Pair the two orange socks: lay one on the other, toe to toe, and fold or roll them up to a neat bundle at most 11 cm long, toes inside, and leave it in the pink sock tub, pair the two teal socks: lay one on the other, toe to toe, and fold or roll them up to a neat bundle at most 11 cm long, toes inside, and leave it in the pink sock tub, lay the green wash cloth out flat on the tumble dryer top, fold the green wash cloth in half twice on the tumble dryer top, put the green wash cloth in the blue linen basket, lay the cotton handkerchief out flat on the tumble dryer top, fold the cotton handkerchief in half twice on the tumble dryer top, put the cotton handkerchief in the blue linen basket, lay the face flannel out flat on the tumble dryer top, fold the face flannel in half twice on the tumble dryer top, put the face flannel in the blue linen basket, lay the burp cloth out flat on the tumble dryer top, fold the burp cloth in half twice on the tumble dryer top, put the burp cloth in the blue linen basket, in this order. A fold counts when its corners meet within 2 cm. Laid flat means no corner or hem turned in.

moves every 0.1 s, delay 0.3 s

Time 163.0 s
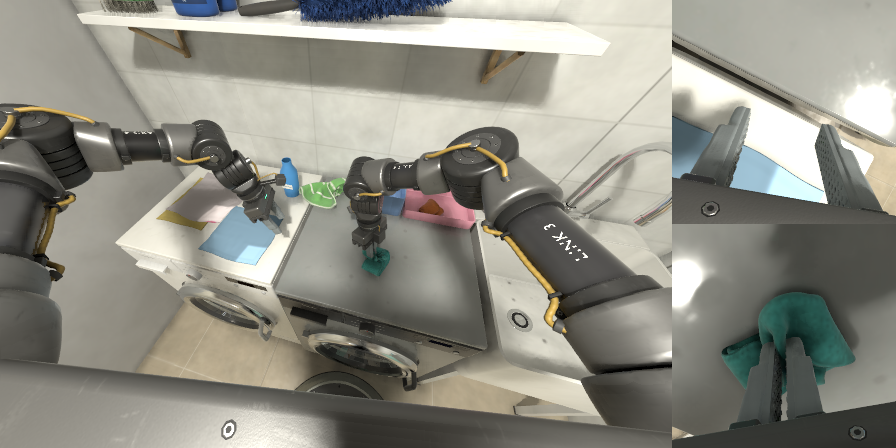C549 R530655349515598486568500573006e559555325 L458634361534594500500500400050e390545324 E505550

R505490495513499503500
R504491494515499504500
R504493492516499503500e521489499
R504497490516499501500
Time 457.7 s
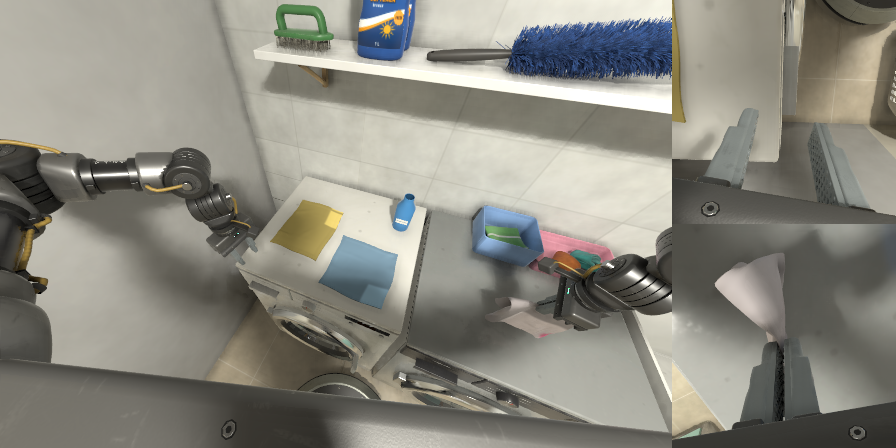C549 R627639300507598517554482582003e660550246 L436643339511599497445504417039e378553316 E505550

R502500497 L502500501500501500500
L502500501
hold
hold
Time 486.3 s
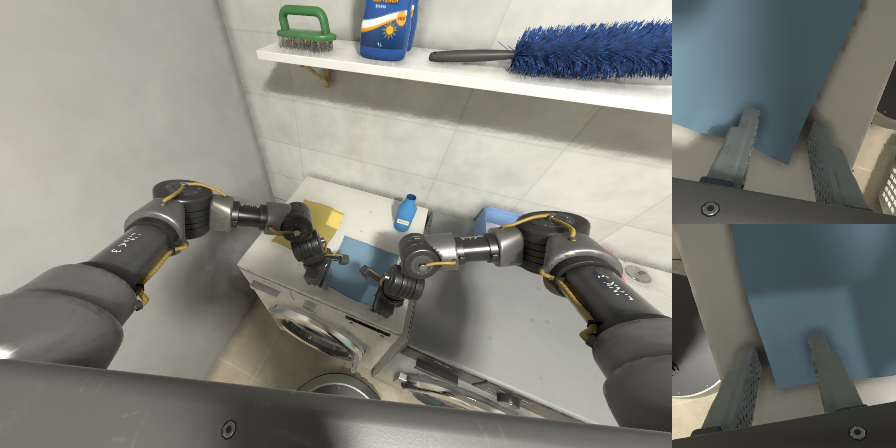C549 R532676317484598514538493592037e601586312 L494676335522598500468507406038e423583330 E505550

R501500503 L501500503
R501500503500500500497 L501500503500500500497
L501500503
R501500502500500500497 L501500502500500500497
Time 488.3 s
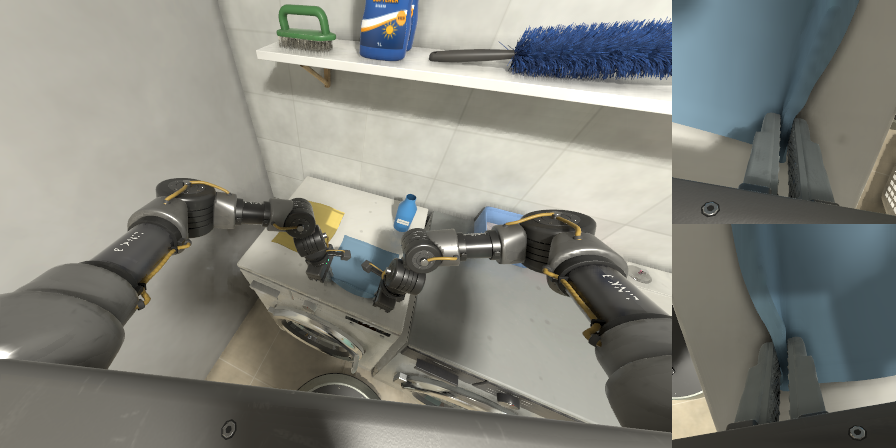C549 R533675320484598515539493592008e602585312 L496675338522598500468507406008e425582330 E505550

L500501500500500500507
L500500500500500500497
hold
L500501500500500500497
hold
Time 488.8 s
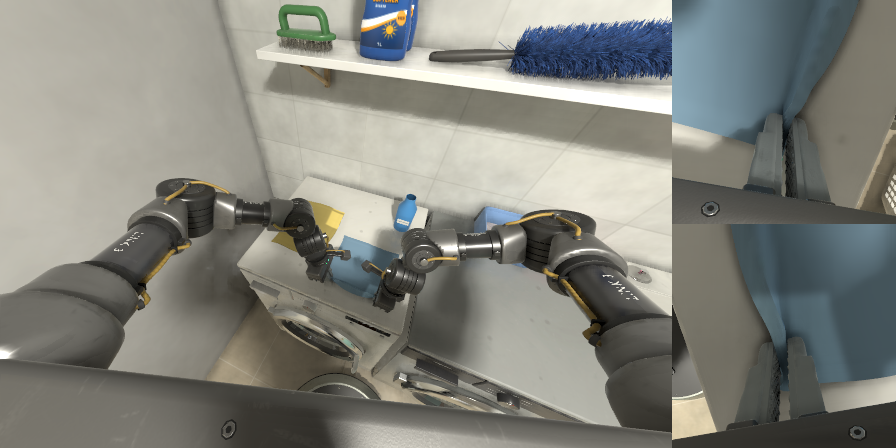C549 R533675320484598515539493592008e602585312 L496675338522598500468507406005e425582330 E505550

hold
hold
L500500500500500500507
hold
hold
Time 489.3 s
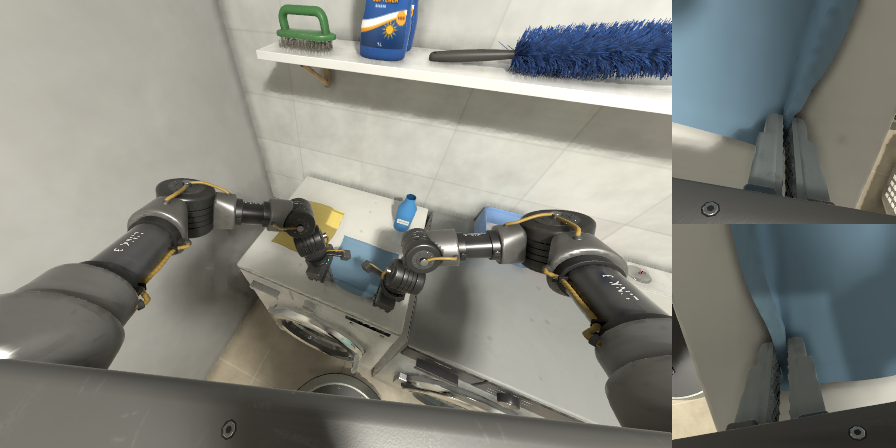C549 R533675320484598515539493592008e602585312 L496675338522598500468507406005e425583330 E505550

hold
R501498501500499500500 L500498501
R501494504500498499500 L500495501501501501500e503493503
R503487507 L501488502502502501500
R504482510501498499500 L502482503
R504476512501498498500e500477508 L502476506501501501500
R504473513500498498500e498474509 L503473507
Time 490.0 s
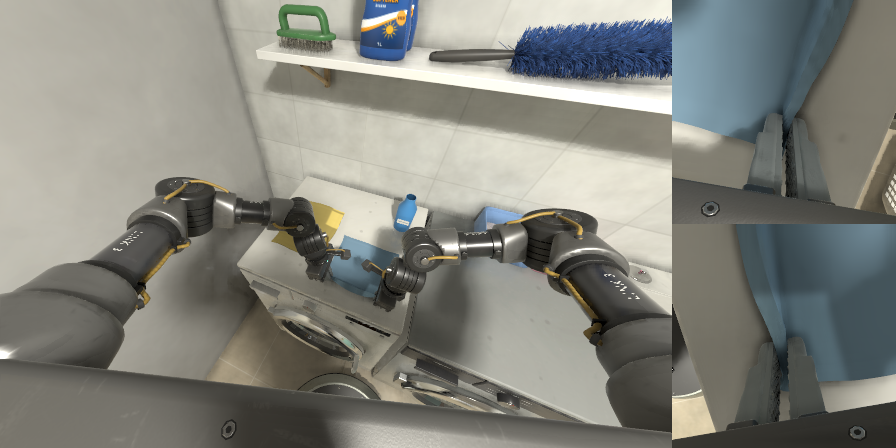C549 R533674321484598515538492592008e602584312 L496674338522598500467507406005e425581331 E505550

R504472513499498498500 L504471510501500501500
R504472513 L503472511500499502500
R503471514499499499500 L503471512500499502500
R504471513 L503471512500498501500
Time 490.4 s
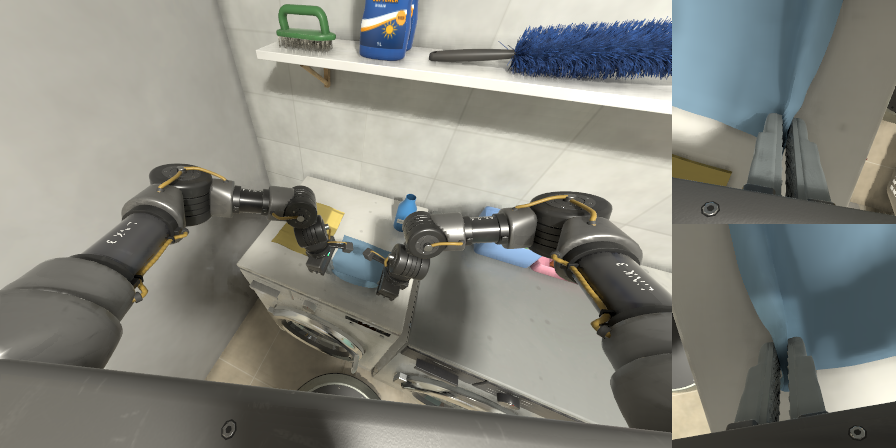C549 R535665326486598515535491593008e602575315 L497665340521598502465509407005e426574333 E505550

R503471513500499499500 L503471512501499501500
R502471513500499498500 L503471512501499501500
R503472514499498498500 L502472512500498502500e508476503
R502472515499498499500e498468503 L502472512500497502500
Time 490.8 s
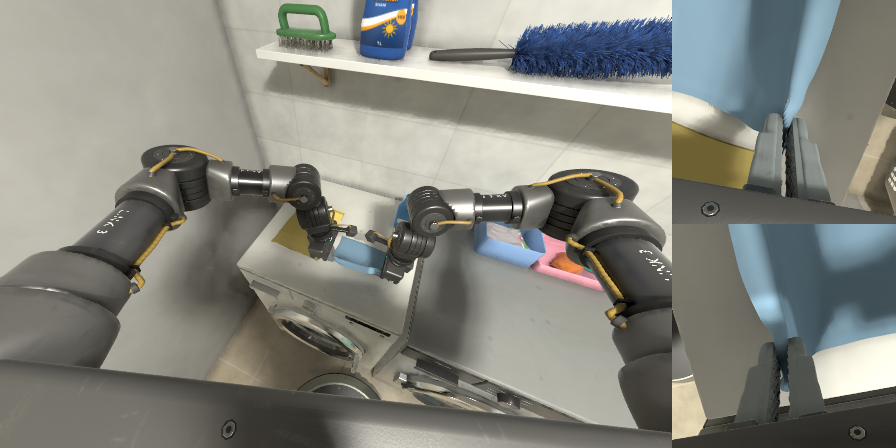C549 R536653331487598514533492594008e603566317 L498653345519598502467509406005e428566335 E505550

R503473515499498499500e496464503 L502472512500497502500e505488501
R502472515499497499500e495468502 L502472513500498501500e505474501
R501472516499497499500 L500473512499497501500e508464500
R500472517499497499500 L499472512500497502500e508461499
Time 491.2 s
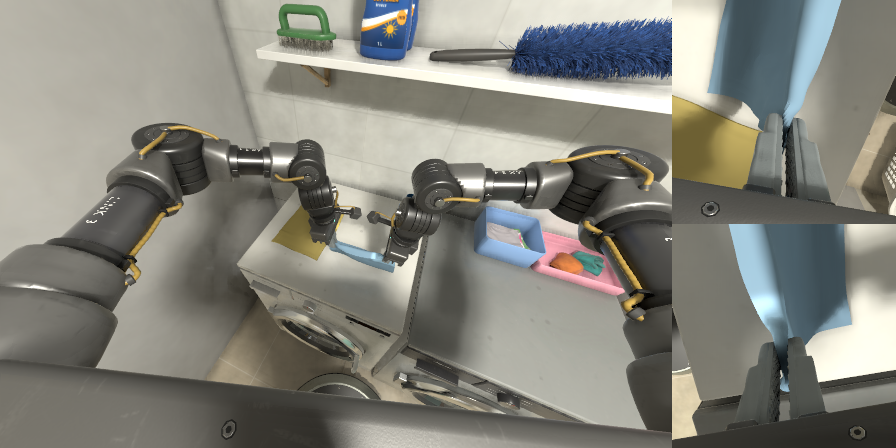C549 R538641337488599513531492595008e602555318 L499641350517599503469508405005e430557336 E505550

R499473516499496498500e490472501 L497473508500496502500e504470498
R498472516499495498500e488468500 L495472508500495502500e501474498
R496476514500495499500e489475500 L493476506500495501500e498480497
R494480512500495499500 L492480505500495501500e499481497
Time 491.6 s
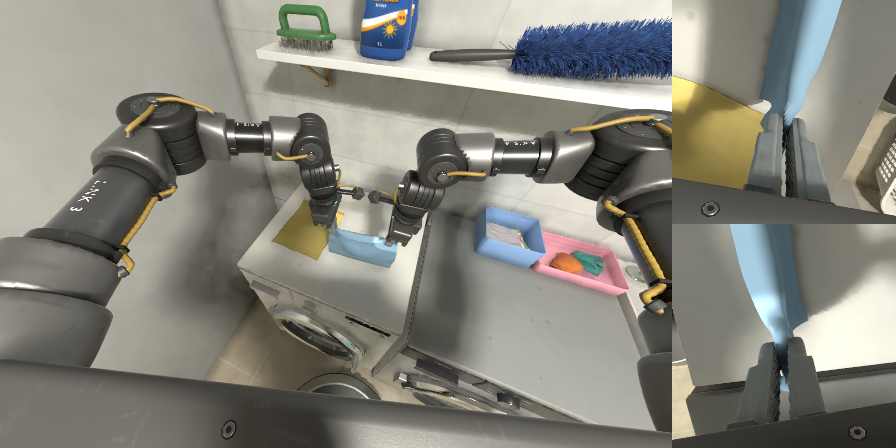C549 R538629344489599511527493596008e601544319 L499629355514599504473507404005e433545336 E505550

R495486509500496499500 L493487503500495501500e498484497
R496492506500497499500 L496492502e498486497
L498496501500498500500
hold
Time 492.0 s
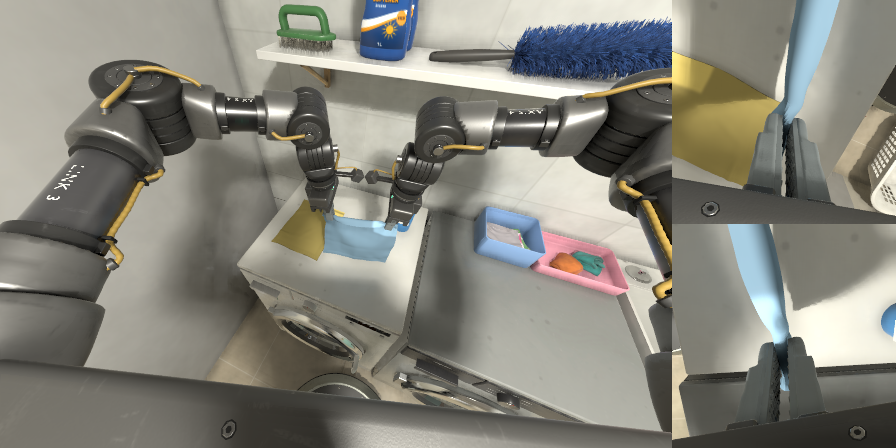C549 R537619350490599509520493598008e596533319 L497619358512599505480507402005e433535335 E505550

L500500500
hold
hold
R500499500
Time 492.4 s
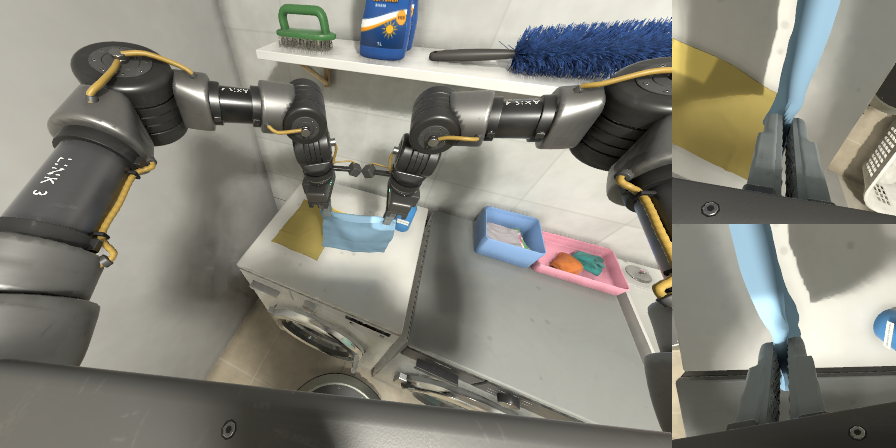C549 R536617352491599509517493598008e594531319 L495617359512599505483507402005e432531334 E505550

hold
hold
hold
hold
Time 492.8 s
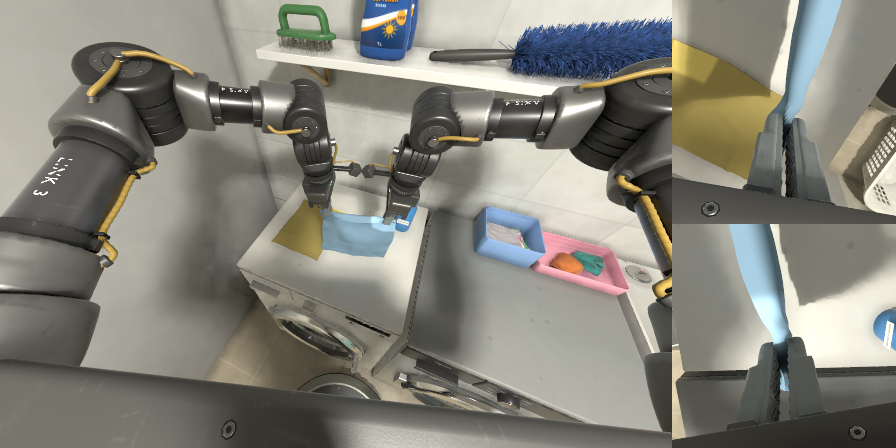C549 R536617352491599509517493598008e594531319 L495617359512599505483507402005e432531334 E505550

hold
hold
hold
hold
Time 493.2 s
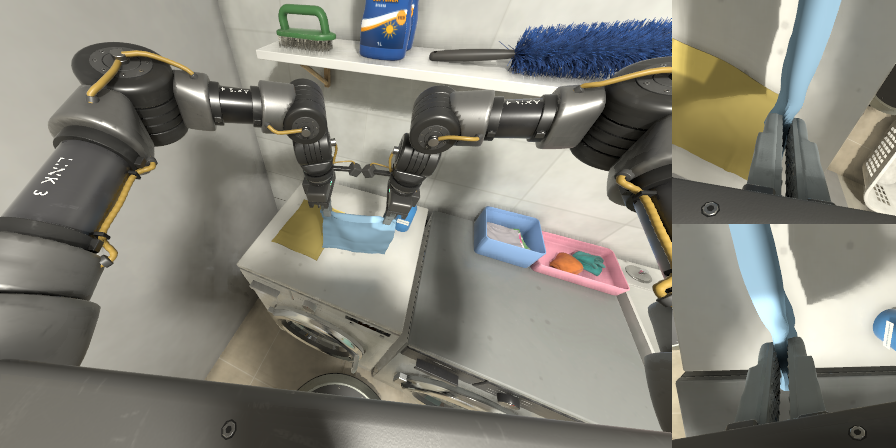C549 R536617352491599509517493598008e594531319 L495617359512599505483507402005e432531334 E505550

hold
hold
hold
hold
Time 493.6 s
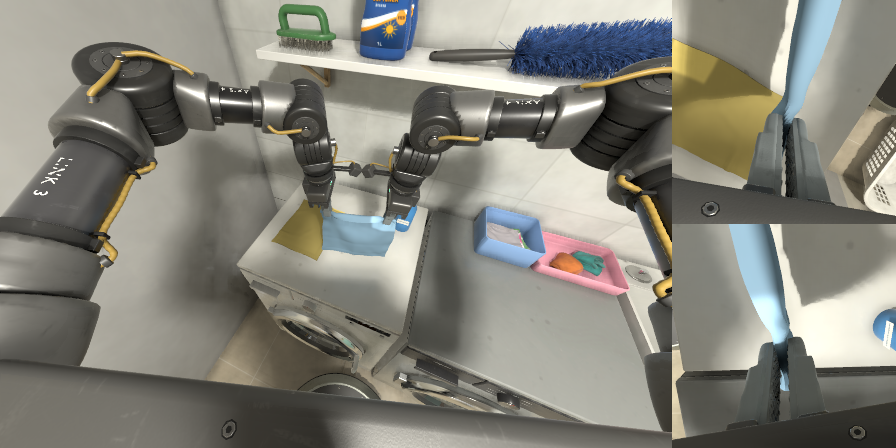C549 R536617352491599509517493598008e594531319 L495617359512599505483507402005e432531334 E505550

hold
hold
hold
hold
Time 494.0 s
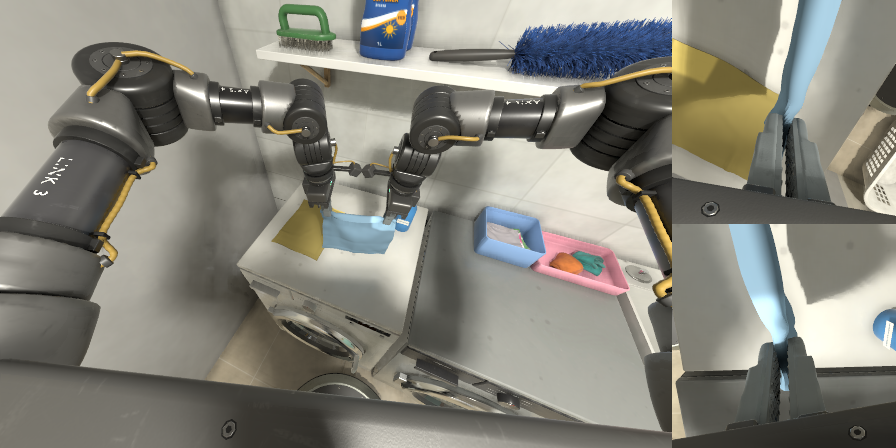C549 R536617352491599509517493598008e594531319 L495617359512599505483507402005e432531334 E505550

hold
hold
hold
hold
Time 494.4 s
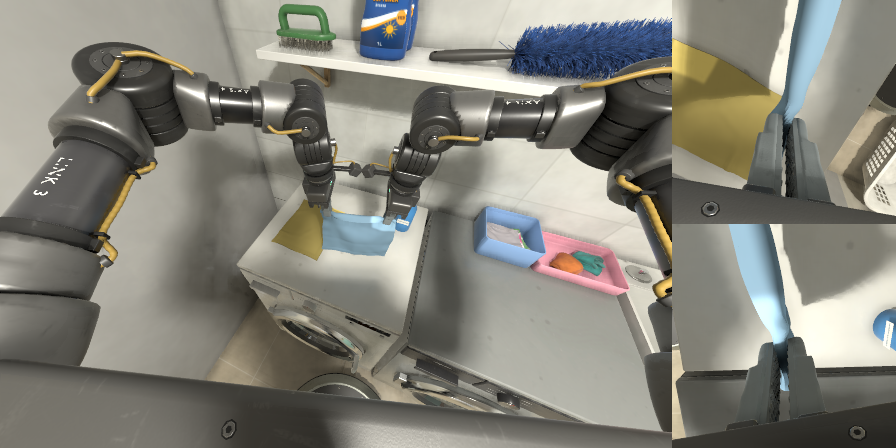C549 R536617352491599509517493598008e594531319 L495617359512599505483507402005e432531334 E505550

hold
hold
hold
B500500497
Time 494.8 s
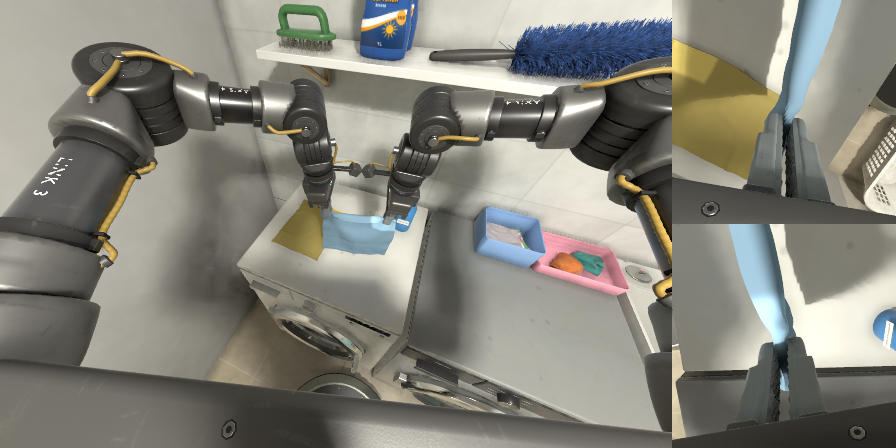C549 R536617352491599509517493598008e594531319 L495617359512599505483507402005e432531334 E505550

B500500487
B500500472
R502500499 B500500457
R504500499 L504500499 B500500445
B500500436
